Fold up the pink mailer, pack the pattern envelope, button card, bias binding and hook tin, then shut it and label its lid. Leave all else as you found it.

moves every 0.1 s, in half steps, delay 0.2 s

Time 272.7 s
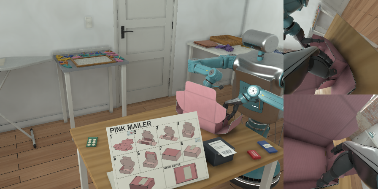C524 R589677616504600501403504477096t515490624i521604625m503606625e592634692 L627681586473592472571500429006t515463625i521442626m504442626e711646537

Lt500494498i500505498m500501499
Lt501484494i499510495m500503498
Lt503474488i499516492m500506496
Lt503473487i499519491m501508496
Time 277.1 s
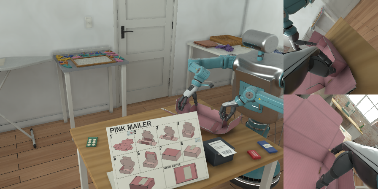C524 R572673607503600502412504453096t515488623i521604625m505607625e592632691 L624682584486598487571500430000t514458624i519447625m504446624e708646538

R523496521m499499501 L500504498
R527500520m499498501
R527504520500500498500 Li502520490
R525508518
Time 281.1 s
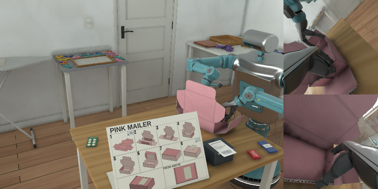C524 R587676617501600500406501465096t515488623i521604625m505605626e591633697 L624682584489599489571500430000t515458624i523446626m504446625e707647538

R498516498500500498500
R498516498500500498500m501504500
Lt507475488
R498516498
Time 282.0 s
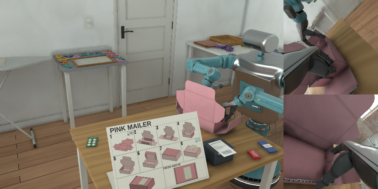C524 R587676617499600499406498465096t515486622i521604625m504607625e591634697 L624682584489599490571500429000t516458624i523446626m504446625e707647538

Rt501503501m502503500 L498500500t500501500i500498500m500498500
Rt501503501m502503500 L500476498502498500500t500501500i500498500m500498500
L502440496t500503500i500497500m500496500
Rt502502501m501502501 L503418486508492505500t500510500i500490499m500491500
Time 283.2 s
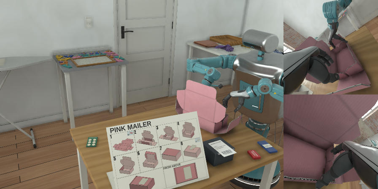C524 R587676617500600500407500465096t516488623i521604625m504607625e591634697 L626658572478597509585524453039t515480624i521426625m504426625e720640534

L535514450526472496500
L539524447526472500500
Rt501503501 L541532447526472502500
L535546456526474504500
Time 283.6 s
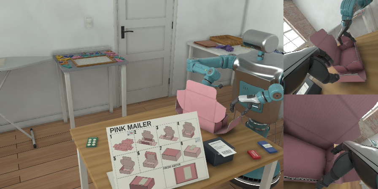C524 R587676617500600500407500464096t515487623i521604625m504607625e591634697 L633659562476594522593529477039t515480624i521426625m504426625e734640534

L524560466528476506500
L509570481528476506500
Rm501500501 L496574496526478506500
L492558503518484505500
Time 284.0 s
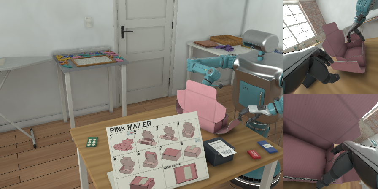C524 R588676617500600500407500464096t515488623i521604625m504607625e591634697 L640668554468588536594534501039t515480624i521426625m504426625e749638537

hold
L498506500
L498502500500500500500
L498502498
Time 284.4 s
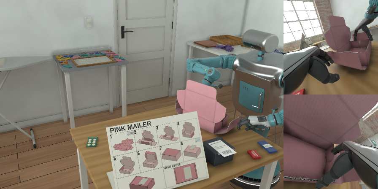C524 R587676617500600500407500464096t515488623i521604625m504607625e591634697 L639678554460581543592536517039t515480624i521426625m504426625e751641538

hold
Rm500499500
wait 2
L498502500
Rt501503500
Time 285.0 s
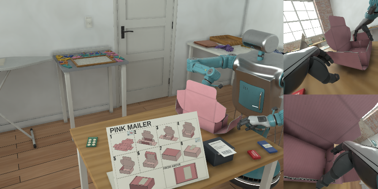C524 R587676617500600500407500464096t515488623i521604625m504607625e591634697 L639679554460581543592536517039t515480624i521426625m504426625e751641538

hold
hold
Rt501504501m500499501
Rt502505502
Rt502506502m501499502
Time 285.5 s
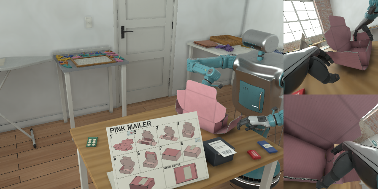C524 R588677617500600500407500464096t515488622i521604625m504607625e591634697 L639679554460581543592536517039t515480624i521426625m504426625e751641538

Rt502507502
Rt502506501
hold
Rt500500499m499500499
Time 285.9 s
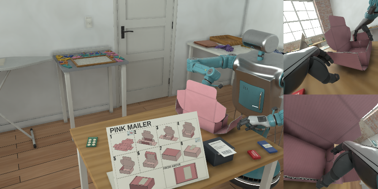C524 R588677617500600500407500464096t516490623i521604625m504606626e591634697 L639679554460581543592536517039t515480624i521426625m504426625e751641538

Rt499497499
Rt498494499
hold
hold
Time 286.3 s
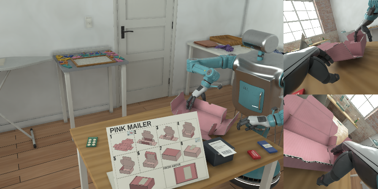C524 R587678617502600501407502464096t517493623i521604625m504606626e591634697 L639679554460581543592536517039t515480624i521426625m504426625e751641538

Rt500499500
hold
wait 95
L500494500498502500500t500499500
L510468501488508497500t500494500i500504500m500504500
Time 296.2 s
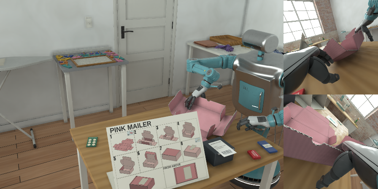C524 R587678617502600501407502464096t515488623i521604625m504606625e591634697 L639679554460581543592536517039t515480624i521426625m504426625e751641538

L518438501477514491500
L522422503471518490500t500495500i500504500m500504500
L518422505469518490500t500501500i500501500m500501500
L509424511469520490500t500495499i500503500m500501500
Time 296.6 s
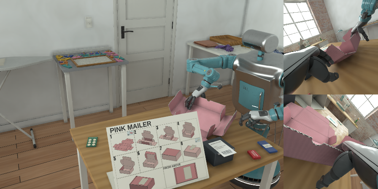C524 R587678617502600501407502464096t515488623i521604625m504606625e591634697 L641670553466587536594534507031t515476624i521430625m504429625e752638538

L497428518471522490500t500499500i500501500m500501500e455494485
L484432527471524492500t500496499i500502500
L474438532473524492500t501490498i500506499m500504500
L466450536473526492500t500501500i500499500m500499500
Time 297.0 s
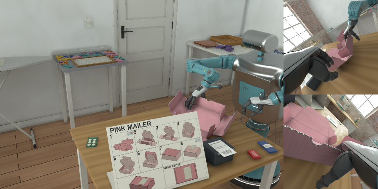C524 R587678617502600501407502464096t515488623i521604625m504606625e591635697 L643655556476595520595527485027t515473624i521432625m504431625e747635536

L458462539476528494500t500496500i500503500m500501500
L449480541478528495500t499506502i500498501
L443494544480530495500t500504501
L439504546480532495500
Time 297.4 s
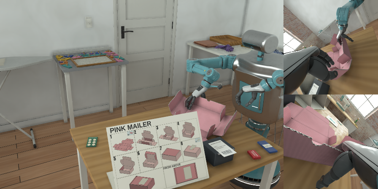C524 R587678617502600501407502464096t515488623i521604625m504606625e591635697 L635645563484598506591517463021t515469624i521434625m504432625e729635533

L435510546480532495500t500502500
L437522546480530495500
L441536544482528495500
L460556531488520497500e459512517
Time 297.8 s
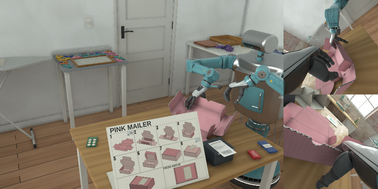C524 R587678617502600501407502464096t515488623i521604625m504606625e591635697 L622646572487599494580507441026t515474625i521433626m504432625e707634536

L481568513494510500500
L496562502
L500548500500500500500
L500534500
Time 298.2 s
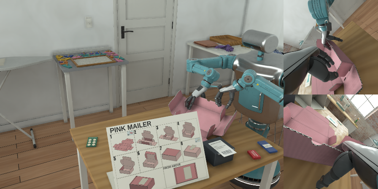C524 R587678617502600501407502464096t515488623i521604625m504606625e591635697 L615658578488599488572500431026t515474625i521433626m504432625e697636540

L500522500
L500512500
hold
hold
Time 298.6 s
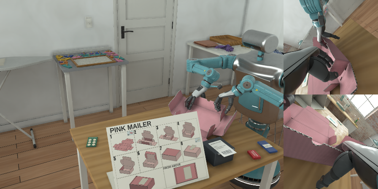C524 R587678617502600501407502464096t515488623i521604625m504606625e591635697 L615665578488599488572500431026t515474625i521433626m504432625e699640539

hold
hold
hold
L502498500
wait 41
Lt500499500i500501500
Lt500494500i500506500m500504501
hold
Lt500495500i500506500m500505500
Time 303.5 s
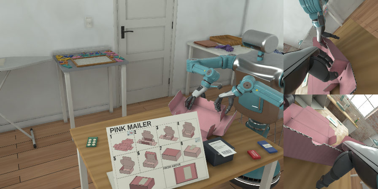C524 R587678617502600501407502464096t515488623i521604625m504606625e591635697 L615665578488599488572500431026t515474625i521433626m504432625e699640539

Lt500495500i500506500m500506500
Lt500495500i500506500m500506500
Lt500495500i500506500m500505500
Lt500495500i500507500m500506500
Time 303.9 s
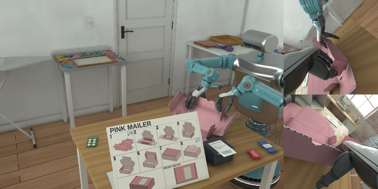C524 R587678617502600501407502464096t515488623i521604625m504606625e591635697 L615665578488599488572500431013t515467625i521440626m504438625e699640539

Lt500495500m500506500
Lt500494500i500504499m500506500
Lt500494498i499507498m500502499
Lt501484493i498513494m500503497
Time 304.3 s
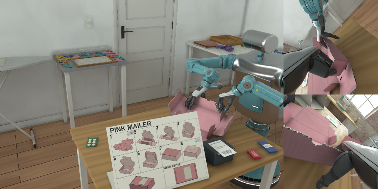C524 R587678617502600501407502464096t515488623i521604625m504606625e591635697 L615665578488599488572500431002t515463625i521446627m504445626e699640539

Lt503475488i498520491m501506495
Lt503473487i498520490m501507495
Li499520491m501507497
Lm500507497
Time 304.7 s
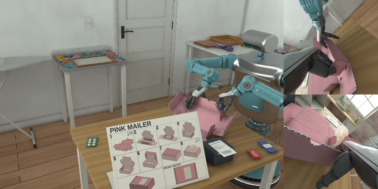C524 R587678617502600501407502464096t515488623i521604625m504606625e591635697 L615665578488599488572500431000t515461624i520448626m504447624e699640539

hold
hold
hold
hold
R500488500t500511502i500495501m500495500 L502504504498500502500
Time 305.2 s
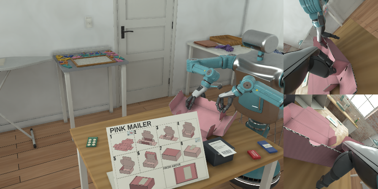C524 R587678617502600501407502464096t515488623i521604625m504606625e591635697 L615665578488599488572500431000t515460624i521449626m504447624e699640539

R502476498t500517502i500489501m500489500 L506510506496500502500
R502460496t500516501i500490500m500488500 L509516509496500502500
R498450494t500511500i500494499m500488500e502468494 L509520511494500504500
R493448492t500503500i501493499m500488500 L511524513494500506500
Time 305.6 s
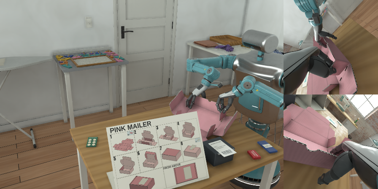C524 R588675617502600501407502464082t515500625i521595627m504598625e591634696 L616666578487598486572500431000t515460624i521449626m504447624e700641539

R489454491500498500500t500504500i500497500m500495500 L513528513492500507500
R479474489500486500500i500496500m500495500 L513534513492500507500
R467492490500474500500t500501500i500501500m500499500 L511534513491500509500
R461500490500466498500t500505500i500496500m500497500 L511534511493500509500
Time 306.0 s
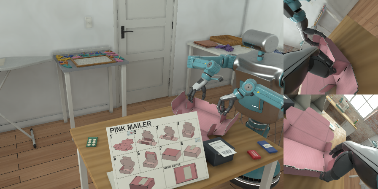C524 R586665615502600501407502463066t515507625i521588626m504587625e591628695 L619671581482597481573500431000t515460624i521449626m504447625e702643539

R461502488500466498500t500512499i500491500m500496499 L509532509492500507500
R461502488500466498500t500501500i500497500m500499500 L507530508492500507500
R461502488500466498500t500497500 L504524506494500504500
R459504489500466498500 L502520504496500502500
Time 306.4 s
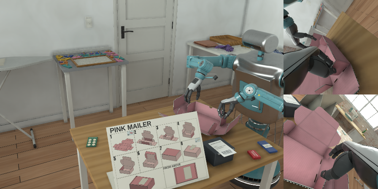C524 R578665613503600502419504442053t515515624i521583626m504583625e591628698 L620678583477594476573500431000t515460624i521449626m504447625e706647538

R459506485502466498500 L502516502498500502500
R452512477502470500500
R450516469500478500500t500499500 Lt505473488m500506497
R456522467498488500500 L500506500
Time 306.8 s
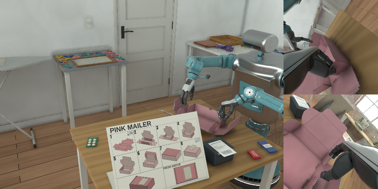C524 R569665610504600504436506423060t515510625i521585626m504584625e591630699 L621681584474593473573501431000t514460624i521449626m504447624e707649538

R466524470e508502465
R481516481
R491504493500500502500
hold
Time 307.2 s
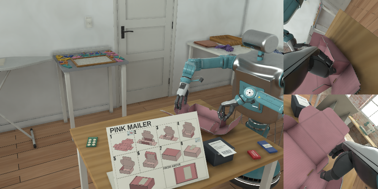C524 R561670604505600504442506419060t515509625i521585626m504584625e592632691 L621682584474593473573501431000t515460624i521449626m504447625e707649538

hold
R506514498
R510528497498502502500
R510526501
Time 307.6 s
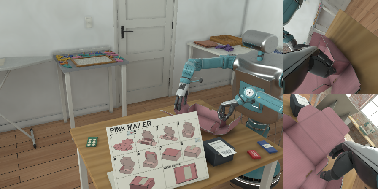C524 R560670603504600504442506418060t515509625i521585626m504584625e593631690 L621682584474593473573501431000t515460624i521449626m504447625e707649538

R508514505
R511504509
R513498511
R515498517
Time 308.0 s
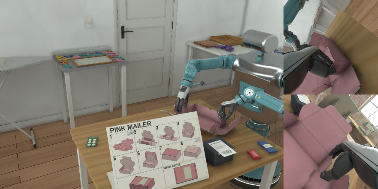C524 R562674603503600503442504419061t515509625i521585626m504585625e592634692 L621682584474593473573501431000t515460624i521449626m504447625e707649538

R519498521
R524502525
R526504524m500498500
R526508524m500497500
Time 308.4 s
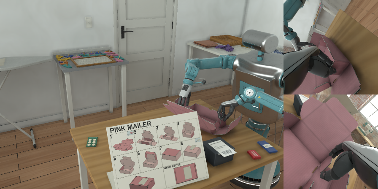C524 R566673607502600503442504419061t515509625i521585626m504586625e591634696 L621682584474593473573501431000t515460624i521449626m504447625e707649538

R526510522
R526512522
R523514521
R517514517 Lt506473487
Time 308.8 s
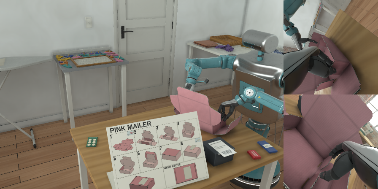C524 R571674612502600503442503419061t515509625i521585626m504585625e590635702 L621682584474593473573501431000t515460624i521449626m504447625e707649538

R513514513
R511512509
R506510506m501499501
R504508504
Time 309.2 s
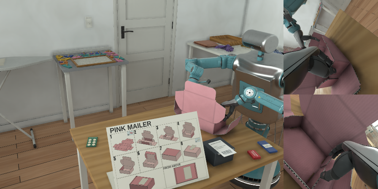C524 R575676615502600503442504419060t515509625i521585626m504584625e590636706 L621682584474593473573501431000t515460624i521449626m504447625e707649538

hold
R500508502
hold
hold
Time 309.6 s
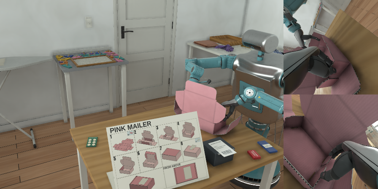C524 R575676615502600503442503419060t515509625i521585626m505584625e590636707 L621682584474593473573501431000t515460624i521449626m504447625e707649538

Rm499501501
hold
hold
hold
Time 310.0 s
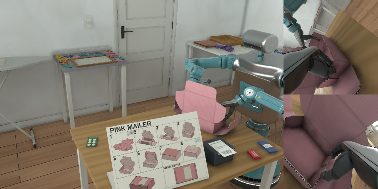C524 R575676615502600503442503419060t515509625i521585626m504583625e590636707 L621682584474593473573501431000t515460624i521449626m504447625e707649538

R500508502498500500500m500502501
R502510502496500502500
R502512502498500502500
R500514502498500502500m500502500 Li498520490m501505498
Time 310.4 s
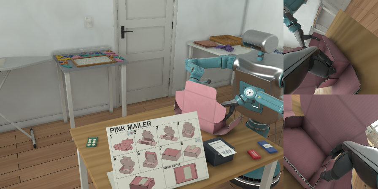C524 R575676615501600501442501419060t515509625i521585626m504584625e590636707 L621682584474593473573501431000t515460624i521449626m504447625e707649538

Rm500502500
hold
hold
Lt503486495i499511496m500503499
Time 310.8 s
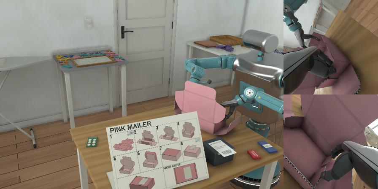C524 R576676615499600499442499419060t515510624i521585626m504585625e590637708 L621682584474593473573501431000t515460624i520449626m505447625e707650538

Rt501498500 Lt500501500i501500500m499500500
Li500499500m500499500
Lt500501500i500498500m500498500
Lt501501500i500498500m501497500
Rt501497500 Lt501502500i500498500m500497500
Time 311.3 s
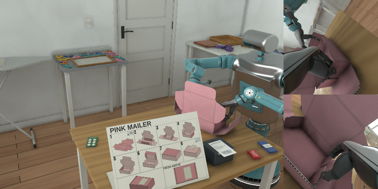C524 R576676615499600499442499419060t515510624i521585626m504585625e590637708 L621682584474593473573500431001t514462624i521447626m504446625e707650538

Lt501509500i500487501m500492500
Lt500513500i500488499m500488500
Lt500517500i500484499m500485500
Lt500511500i500489499m500488500
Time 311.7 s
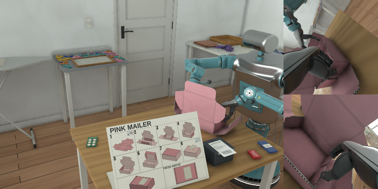C524 R575676615499600499442499419060t515510624i521585626m504585625e590637708 L621682584474593473573500431012t515467624i521440627m504440625e707650538

Rt501496500
hold
hold
hold
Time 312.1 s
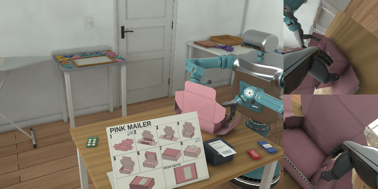C524 R575676615499600499442499419060t515510624i521585626m504585625e590637708 L621682584474593473573500431039t515480624i521427625m504426625e707650538

hold
L500498500
L502476500
L508444501502498500500
Rt500496501m501501501 L510424495510494501500e507462490
L505422480522488501500
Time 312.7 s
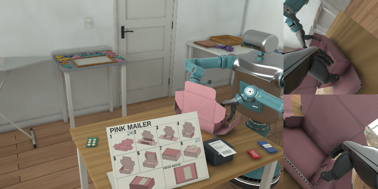C524 R575676615499600499442499419061t515509624i521585626m504585625e590637708 L622678584474593473573500431040t515481624i521426625m504426625e707649538

L500434466532484500500
Rm500500501 L497452460534482500500
Rt500500499i500499500m499499500 L499466458534480500500
Rt500505500i500496500m499498500 L505476458532478500500
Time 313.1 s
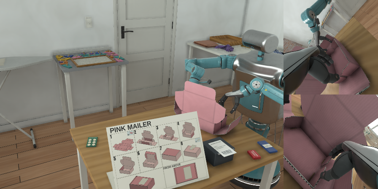C524 R575675615499600499442499419061t515509625i521585626m505585626e590637708 L623663580476596488579512439040t515481624i521426625m504426625e710642536

Rt501510499i500493499m500496499 L513482455530478500500
L521490453530476500500
Rt500505500i500499500m500498500 L529498450528474498500
Rt500502500i500503501m500501501 L535506450526472496500
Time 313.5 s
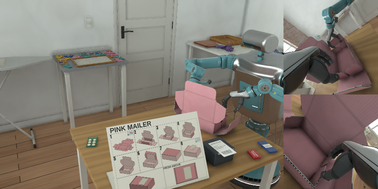C524 R576676615500600499442499419055t515512624i521580625m504583625e590637708 L625658571476597507587524457040t515481624i521426625m504426625e718642535

Rt500499500 L539512449526472498500
Ri500503500m500503501 L543520449526472498500
Rt500498500 L545528449526474500500
L543536451526474504500
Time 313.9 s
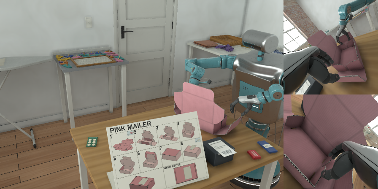C524 R576676615500600499442499419053t515513624i521582626m504580625e590637708 L632659561475594521594529481040t515481624i521426625m504426625e733642534

Rt500498500i500501500 L535546460526472506500
Rm500504501 L521558477526472506500
Ri500501500 L503564492526474506500
Rt500497500 L492566503526476504500
